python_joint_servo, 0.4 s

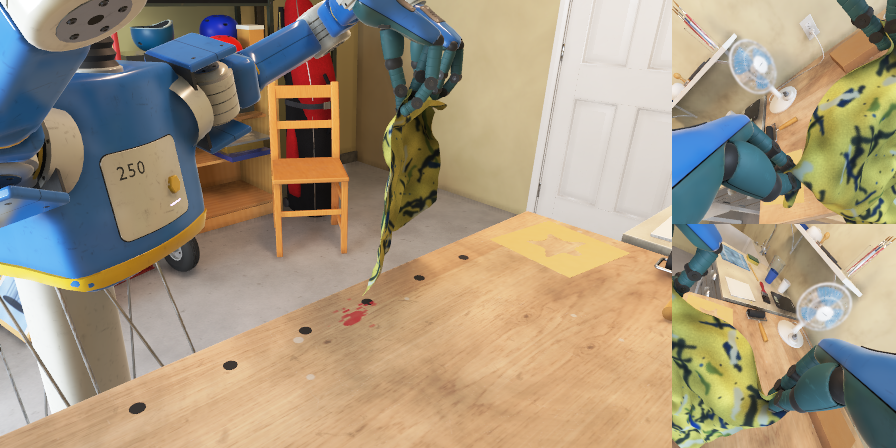R joints 118 45 -73 99 89 -83 69, 516 59 311, 0 0 -100, 97 23 0, 0, tips 15 42 126, 22 50 126, 4 48 126. L joints 87 93 -52 118 94 -81 42, 505 262 291, 0 1 -100, -99 12 0, 0, tips 15 -38 125, 22 -50 126, 5 -48 124. Torso joints 552. Camera 694 -591 433, -36 84 -40, 92 39 1
right.servo_j([2.057, 0.782, -1.280, 1.723, 1.561, -1.442, 1.212])
right.gripper.move(0.000)
right.move_thumb(0.015, 0.042, 0.126)
right.move_index(0.022, 0.050, 0.126)
right.move_middle(0.004, 0.048, 0.126)
left.servo_j([1.517, 1.621, -0.902, 2.051, 1.642, -1.415, 0.739])
left.gripper.move(0.000)
left.move_thumb(0.015, -0.038, 0.125)
left.move_index(0.022, -0.050, 0.126)
left.move_middle(0.005, -0.048, 0.124)
torso.move(0.552)

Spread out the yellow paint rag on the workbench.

right.servo_j([2.056, 0.784, -1.279, 1.726, 1.561, -1.442, 1.212])
right.move_thumb(0.019, 0.080, 0.108)
right.move_index(0.018, 0.026, 0.114)
right.move_middle(0.005, 0.036, 0.119)
left.move_thumb(0.020, -0.073, 0.108)
left.move_index(0.018, -0.027, 0.114)
left.move_middle(0.005, -0.041, 0.119)
